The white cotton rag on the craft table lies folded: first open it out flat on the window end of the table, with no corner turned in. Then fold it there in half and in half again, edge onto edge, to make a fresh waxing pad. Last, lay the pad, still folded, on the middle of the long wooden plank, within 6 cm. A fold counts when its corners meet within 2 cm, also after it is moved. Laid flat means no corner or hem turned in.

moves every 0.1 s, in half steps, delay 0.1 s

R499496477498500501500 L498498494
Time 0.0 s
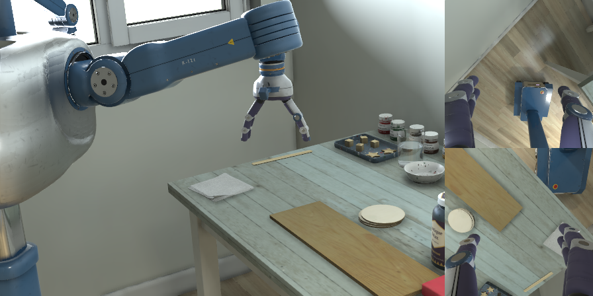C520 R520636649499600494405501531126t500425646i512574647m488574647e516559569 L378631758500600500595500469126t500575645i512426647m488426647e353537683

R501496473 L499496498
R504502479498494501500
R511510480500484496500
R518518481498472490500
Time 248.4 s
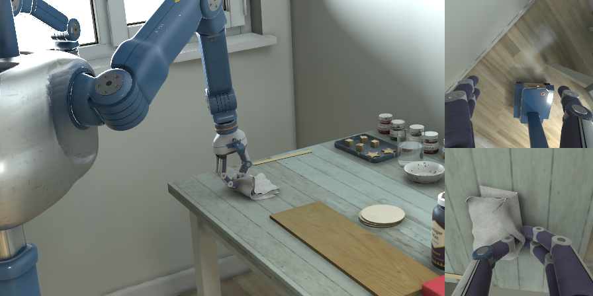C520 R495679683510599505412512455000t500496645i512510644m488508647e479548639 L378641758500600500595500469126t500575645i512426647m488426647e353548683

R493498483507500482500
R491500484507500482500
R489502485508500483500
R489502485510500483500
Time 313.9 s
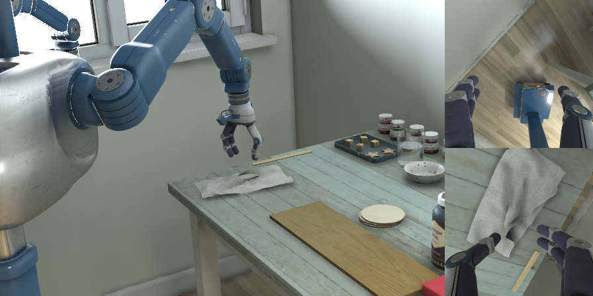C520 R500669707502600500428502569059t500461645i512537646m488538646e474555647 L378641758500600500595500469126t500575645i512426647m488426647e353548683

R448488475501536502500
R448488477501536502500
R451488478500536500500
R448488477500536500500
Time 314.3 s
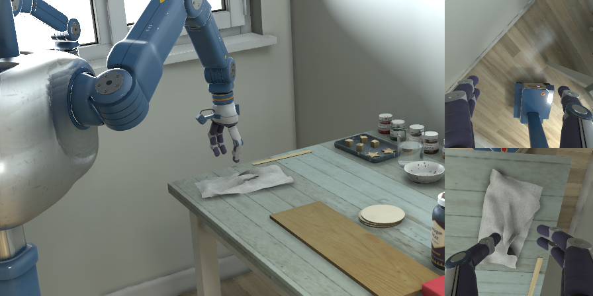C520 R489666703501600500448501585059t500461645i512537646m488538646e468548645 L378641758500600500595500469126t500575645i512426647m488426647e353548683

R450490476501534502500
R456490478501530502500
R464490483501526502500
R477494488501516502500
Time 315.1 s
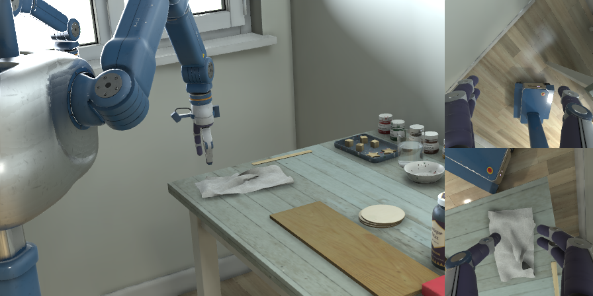C520 R475664697501600500478500598059t500461645i512537646m488538646e457541644 L378641758500600500595500469126t500575645i512426647m488426647e353548683

hold
R508502503500516500500t500494500i500506500m500505500
R515504509500532500500
R522508516501548502500
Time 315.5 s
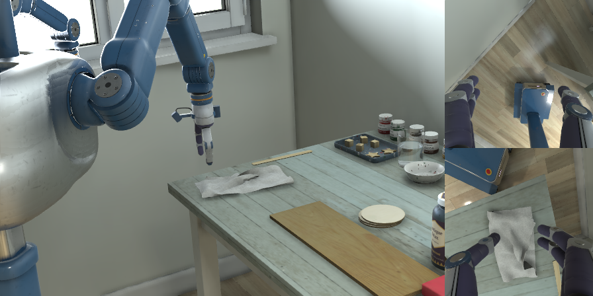C520 R476664698501600500483500598061t500460645i512538646m488539646e458542645 L378641758500600500595500469126t500575645i512426647m488426647e353548683

R528512520501562502500
R532516523500570500500
R530520520500568500500
R526526519500570500500
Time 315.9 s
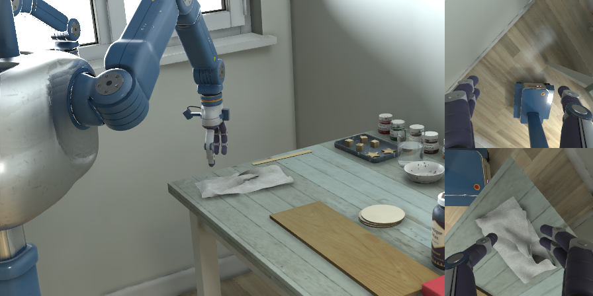C520 R482667703500600500525500597070t500456645i512543646m488542646e463547647 L378641758500600500595500469126t500575645i512426647m488426647e353548683

R522532515500572500500
R517538510500572500500
R514540507500568500500
R511538506499552498500
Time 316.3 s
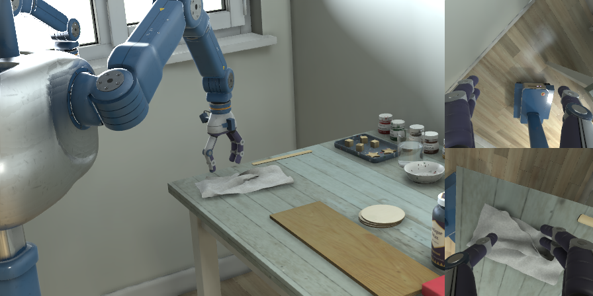C520 R487675707499600499574502567070t500456645i512543646m488543646e467556650 L378641758500600500595500469126t500575645i512426647m488426647e353548683

R508536503501534497500
R504530500502516499500
R501524497
R500514496
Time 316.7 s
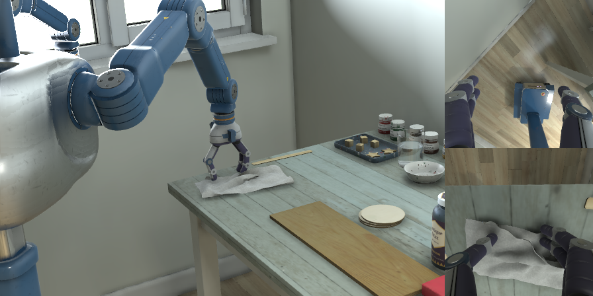C520 R489683709499600499587501549070t500456645i512543646m488543646e469563653 L378641758500600500595500469126t500575645i512426647m488426647e353548683

Rm500501501
hold
Rm500502501
R498502496498502501500t500495500i500506500m500507501
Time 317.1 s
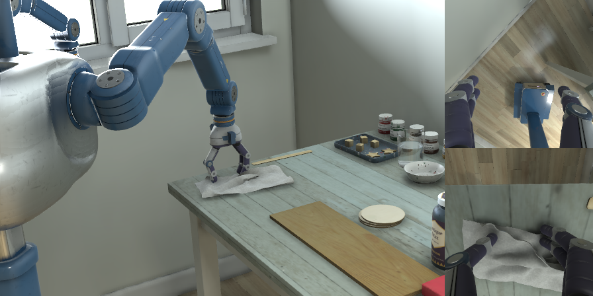C520 R489684709500600500587500549070t500455645i512543646m488542646e469564653 L378641758500600500595500469126t500575645i512426647m488426647e353548683

R495502498499510503500t500493500m500509501
R490502498501516502500m500510501
R492504497t500498500m500509501
R497504497499504503500m500507500
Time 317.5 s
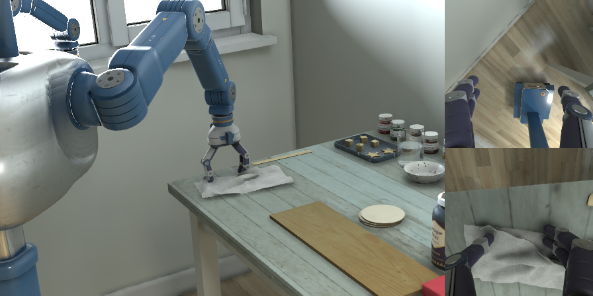C520 R488684709500600500591500542082t500449645i512548646m488549647e468564654 L378641758500600500595500469126t500575645i512426647m488426647e353548683

hold
hold
hold
R494502496498504501500t500495500i500506500m500507500
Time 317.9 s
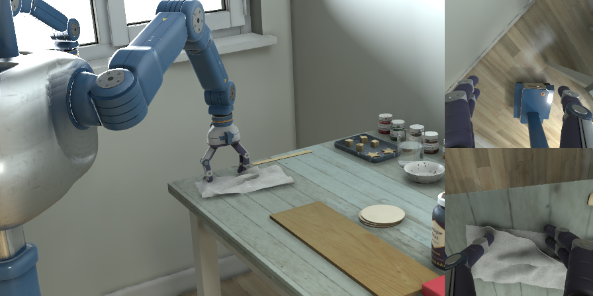C520 R487684709500600500591500541084t500450645i512549646m488552646e468564654 L378641758500600500595500469126t500575645i512426647m488426647e353548683

R489504496500508500500m500508500
R491502495501506502500t500495500
R496502495t500496500
hold
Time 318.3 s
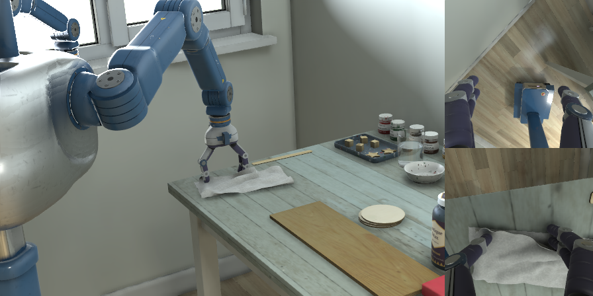C520 R486684709500600500593500537093t500446645i512554646m488558646e467564654 L378641758500600500595500469126t500575645i512426647m488426647e353548683

Rm500501501
Rt500498500
R497502497499502503500t500495500i500503501m500504501
R494504496499504503500t500495500
Rt500495500m500503500
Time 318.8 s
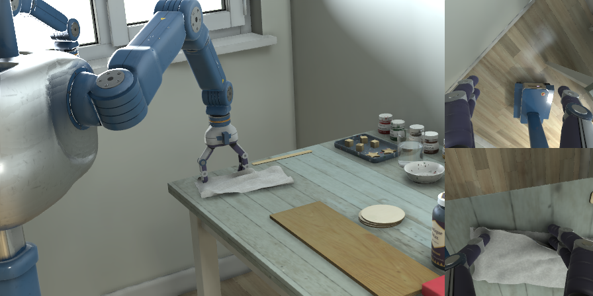C520 R486684709500600500593500536099t500442646i512556647m488560647e467564654 L378641758500600500595500469126t500575645i512426647m488426647e353548683

Rt500499500i500501500m500501500
Rt500503500m500502500
Rt500508500i500497500m500498500
Rt500512501i500493501m500493501
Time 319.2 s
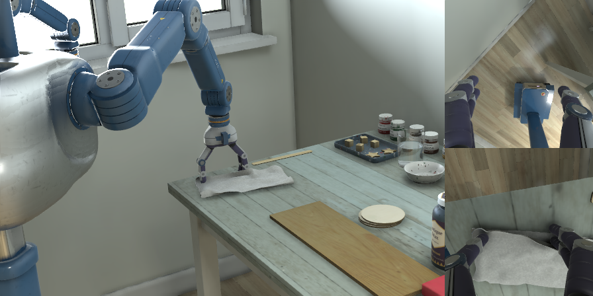C520 R485684709500600500594500535102t500440646i512557647m488561647e466563654 L378641758500600500595500469126t500575645i512426647m488426647e353548683

R498502496t500513501i500491501m500491502
R498498494
R498494494t500507500m500493501
R497484499t500505500i500497500m500493501
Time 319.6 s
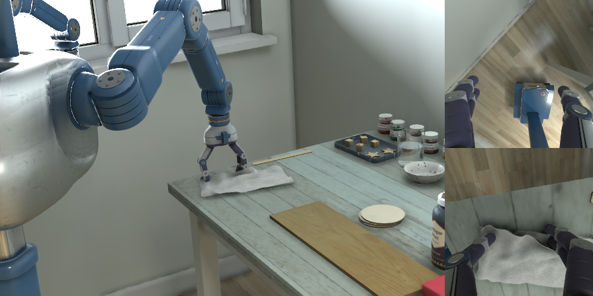C520 R485683709499600500594501535082t500453646i512549648m488556648e466563654 L378641758500600500595500469126t500575645i512426647m488426647e353548683

R496472506500500500500t500504500i500497500m500494500
R495454509t500505499i500495499m500495499
R494442507500496500500t500505499i500495499m500495499
R491450500500484500500t500496499i500498499m500501498
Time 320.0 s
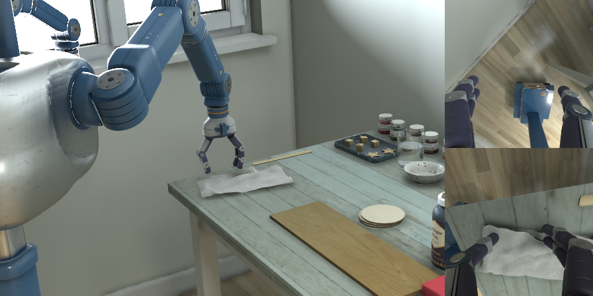C520 R485676711499600500593501536071t500459646i512545647m488549648e465560653 L378641758500600500595500469126t500575645i512426647m488426647e353548683

R491472495500484500500t500496500i500499500m500498499
R496490495m500496500
Rm500495500
R498498494t500504500i500497500m500498500
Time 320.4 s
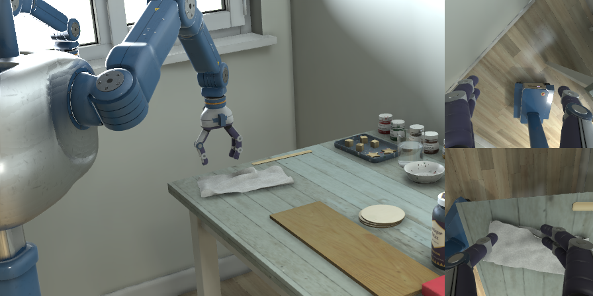C520 R484671711499600500590501543072t500456646i512543647m488546647e464555651 L378641758500600500595500469126t500575645i512426647m488426647e353548683

R497494493500496500500t500501500i500500499m500498500
R493490490500490500500t500499500
R488486488500482500500t500498500i500501500
R485482485502474499500
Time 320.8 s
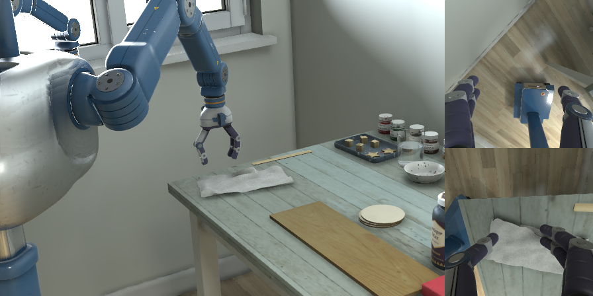C520 R483670710499600499588501547069t500457646i512543646m488543647e463554651 L378641758500600500595500469126t500575645i512426647m488426647e353548683

R483480481502470499500
R482478479500470500500
R480480478500468500500
R480482478500468500500
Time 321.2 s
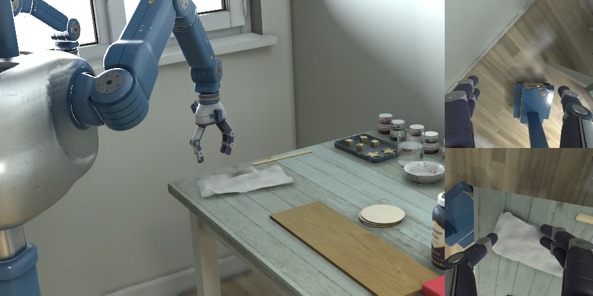C520 R479666707500600500575500566070t500456646i512543647m488543647e461549649 L378641758500600500595500469126t500575645i512426647m488426647e353548683

R480482478500470500500
R480484480500472500500
R484486483500476500500
R487490486500482500500
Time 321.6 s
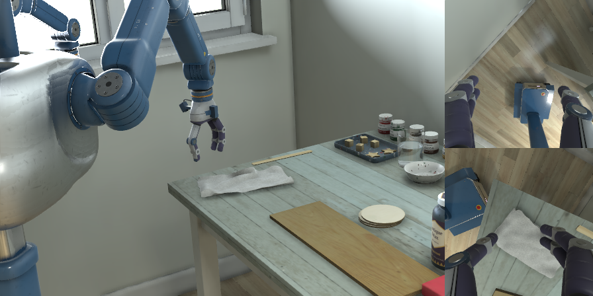C520 R475663703500600500559500581070t500456646i512543647m488543647e457544647 L378641758500600500595500469126t500575645i512426647m488426647e353548683

R492492491500490500500
R495496493500496500500
R498498496
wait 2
R498494496 L498492494
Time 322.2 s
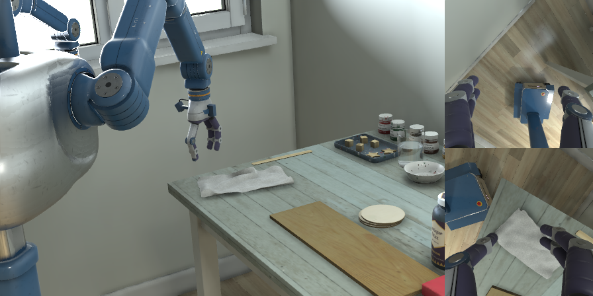C520 R474662702500600500554500584070t500456646i512543647m488543647e456542646 L378641758500600500595500469126t500575645i512426647m488426647e353548683

R498482496e510518522 L498480494e509532526
R498466496e510502524 L498466494e509516526
R498454496e510490522 L499454494e509506526
R498444496e508484518 L499446492e509504525
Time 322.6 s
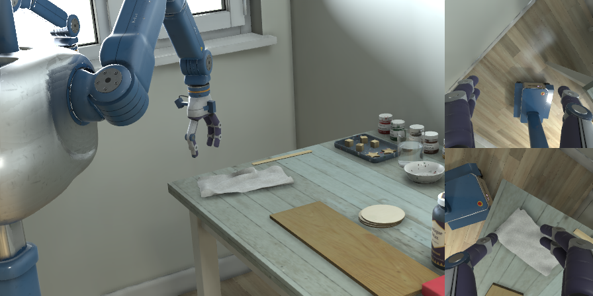C520 R474660702500600500554500584070t500456646i512543647m488543647e456539646 L378638758500600500595500469126t500575645i512426647m488426647e353544683

R498446496e508486518 L498448494e509506525
R499452498e510490522 L498452494e507508527
R498458496e510494524 L498458494e510510528
R498462496e510496524 L498460494e510512528
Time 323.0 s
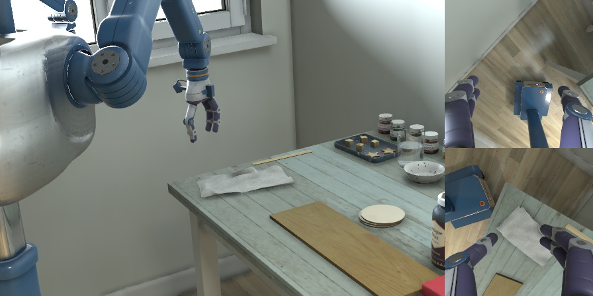C520 R474648702500600500554500584070t500456646i512543647m488543647e455528645 L378627758500600500595500469126t500575645i512426647m488426647e353534683

R498458496e510494524 L498458494e510512528
R498458496e510494524 L498458494e511512530
R498456496e510494524 L499458494e511512530
R498458496e510494524 L499458494e511512530
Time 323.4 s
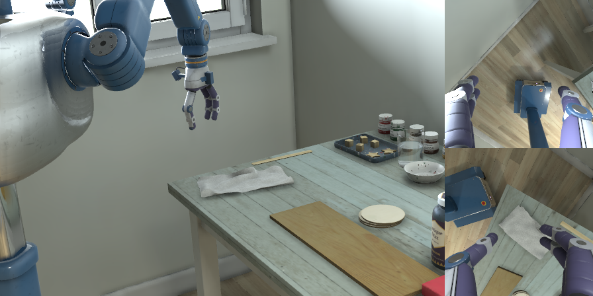C520 R474640702500600500554500584070t500456646i512543647m488543647e455520645 L378619758500600500595500469126t500575645i512426647m488426647e353525683

R498466496e512500528 L498466494e511516530
R498482496e513512529 L498480494e510528533
hold
hold
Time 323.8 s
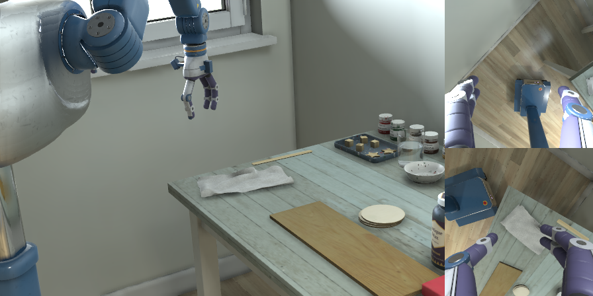C520 R474633702500600500554500584070t500456646i512543647m488543647e456512646 L378611758500600500595500469126t500575645i512426647m488426647e353517683

hold
hold
hold
R505506496500484500500t500495500i500505500m500505500
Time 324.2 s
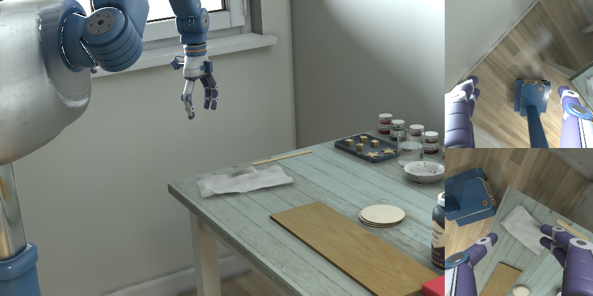C520 R474633702500600500554500584070t500456646i512543647m488543647e456512646 L378611758500600500595500469126t500575645i512426647m488426647e353517683

R511520495500464500500
R517534495500448500500
R522540495500438500500
R523542492500432500500
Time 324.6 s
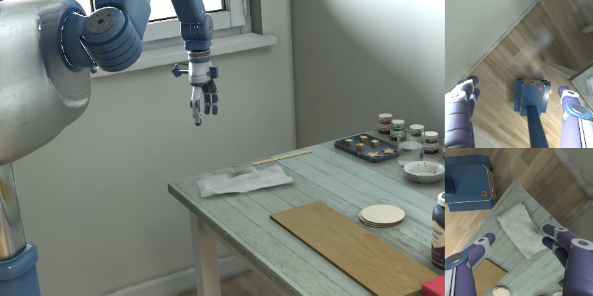C520 R477638702500600500527500596079t500452646i512547647m488548647e459515647 L378611758500600500595500469126t500575645i512426647m488426647e353517683

R525544491502430499500
R525542491502432499500
R525544491500430500500
R525544493500430500500
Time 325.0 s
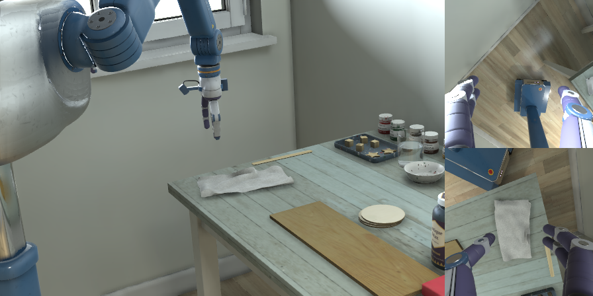C520 R483648701500600500476500597079t500451646i512548647m488548647e465522649 L378611758500600500595500469126t500575645i512426647m488426647e353517683

R523544492502430499500
R523544492502430499500
R523544492500430500500
R523544492500430500500
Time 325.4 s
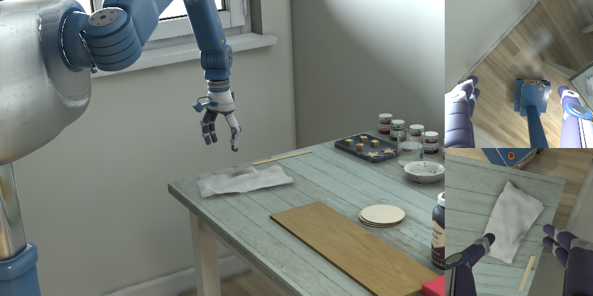C520 R488658700499600500430500572079t500451646i512548647m488548647e470531651 L378611758500600500595500469126t500575645i512426647m488426647e353517683

R523544492502428499500
R521546493502428499500
R518548492502430499500
R516546491502430499500
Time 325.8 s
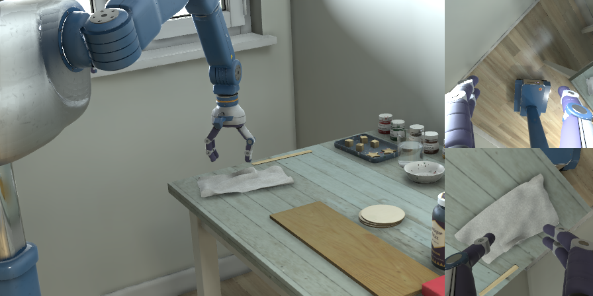C520 R493669699499600500404499527079t500451646i512548647m488548647e474540653 L378611758500600500595500469126t500575645i512426647m488426647e353517683

R514546492502434499500
R513542494502450499500
R510540493500466500500
R508532494
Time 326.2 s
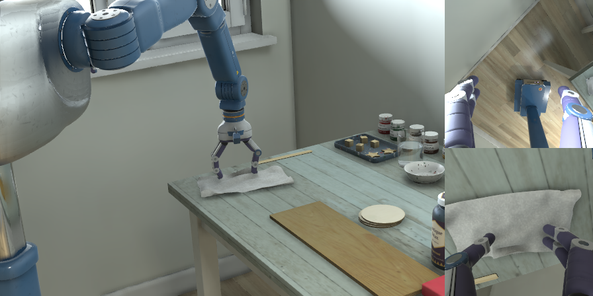C520 R496679699499600500401499485079t500451646i512548647m488548647e476550654 L378611758500600500595500469126t500575645i512426647m488426647e353517683

R504522494501496497500
R500510496
hold
hold
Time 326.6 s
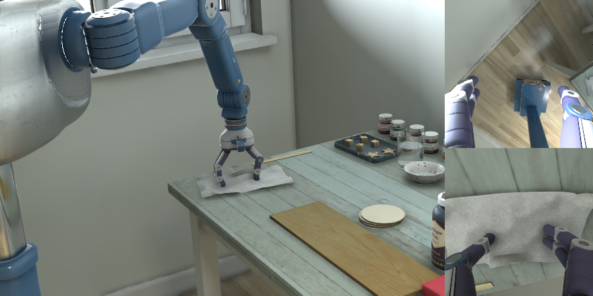C520 R496684699499600500402499480079t500451646i512548647m488548647e476556655 L378611758500600500595500469126t500575645i512426647m488426647e353517683

hold
R494498481500496500500
R489498464500490500500
R486498454500486500500
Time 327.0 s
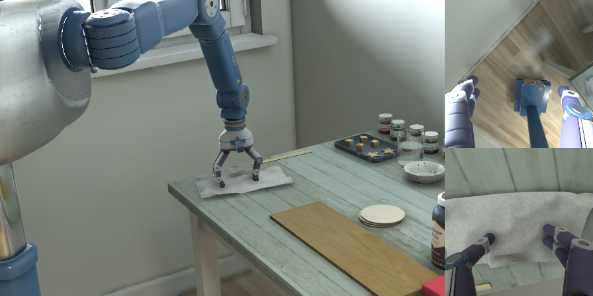C520 R495684697499600500402499478080t500451646i512548647m488548647e477555654 L378611758500600500595500469126t500575645i512426647m488426647e353517683

R486498447500484500500
R485498445500484500500
R483498446500484500500
R483498446499484498500
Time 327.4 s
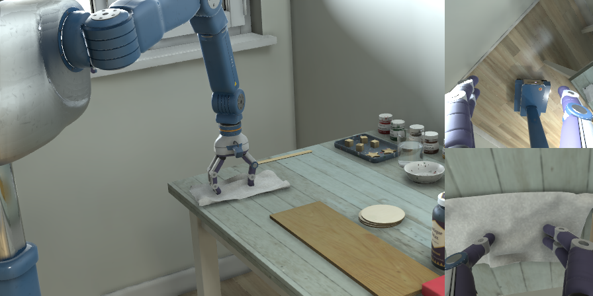C520 R492683687499600500406499467080t500451646i512548647m488548647e478550653 L378611758500600500595500469126t500575645i512426647m488426647e353517683

R485498445499484498500
R488498448500486500500
R492496456498488501500
R496496471497492499500
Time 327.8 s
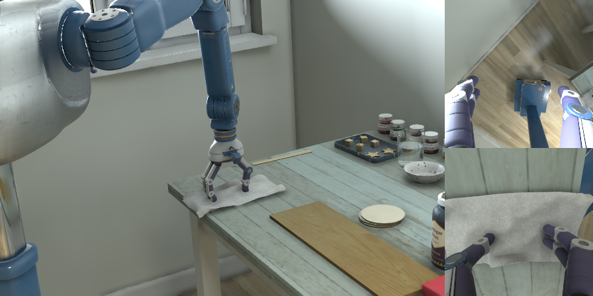C520 R489683677498600500410498456080t500451646i512548647m488548647e481546651 L378611758500600500595500469126t500575645i512426647m488426647e353517683

R500494485
R500482491
R501466493
R502448490
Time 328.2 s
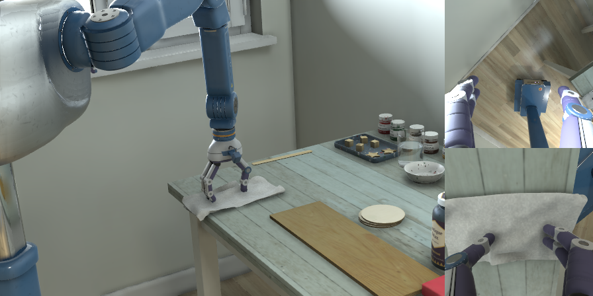C520 R488681675498600499411498454080t500451646i512548647m488548647e482545650 L378611758500600500595500469126t500575645i512426647m488426647e353517683

R502438488
R502444490500500496500
R504458489
R504476489
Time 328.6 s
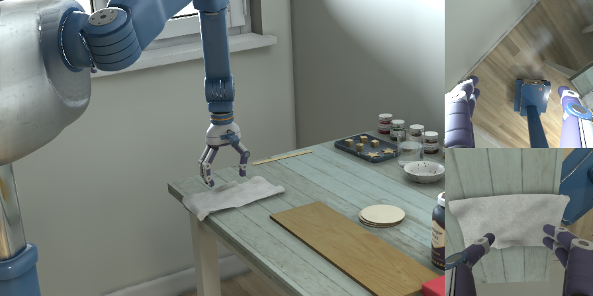C520 R488670675499600500411499454080t500451646i512548647m488548647e482535646 L378611758500600500595500469126t500575645i512426647m488426647e353517683

hold
hold
R493500488498502494500t500507500i500494500m500495500
R483502486493502490500t500513500i500488500m500489500
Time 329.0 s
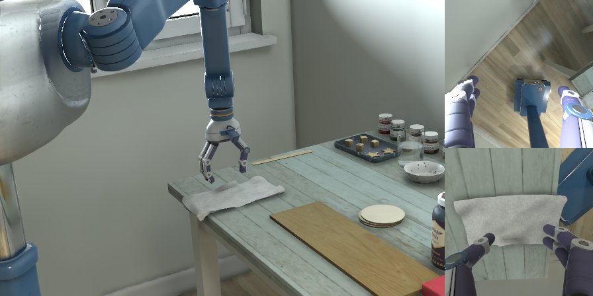C520 R488669675499600500411499454080t500451646i512548647m488548647e482532645 L378611758500600500595500469126t500575645i512426647m488426647e353517683

R478504484493500488500i500488500m500488500
R478504484493500488500t500511500i500488500m500488500
R479506483494502487500t500511500i500489500m500488500
R479506483495502489500t500503500i500498500m500498500
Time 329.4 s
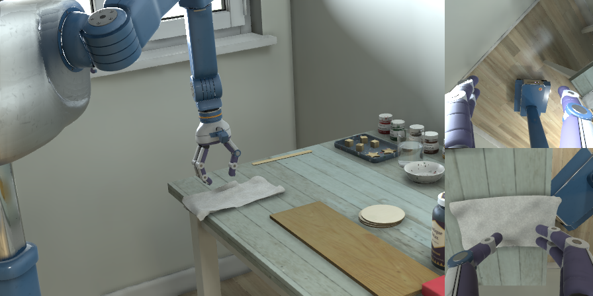C520 R483670673507600494411504455052t500465646i512534647m488535647e474532650 L378611758500600500595500469126t500575645i512426647m488426647e353517683

R479508483495500489500t500507499i500494499m500495499
R477508482497500488500t500502499i500498499m500498499
R474510481497500488500t500506499i500495499m500494499
R477510482500500489500t500501500i500499500m500499500
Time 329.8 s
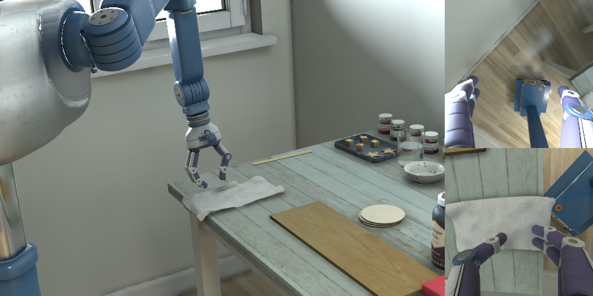C520 R479671672514599491411509455041t500472645i512529646m488530646e464534655 L378611758500600500595500469126t500575645i512426647m488426647e353517683

R483510481502500490500t500505499i500497500m500497500
R488510481503500492500t500498501i500500501m500499501
R489510479504500494500t500498501
R489510479504500494500
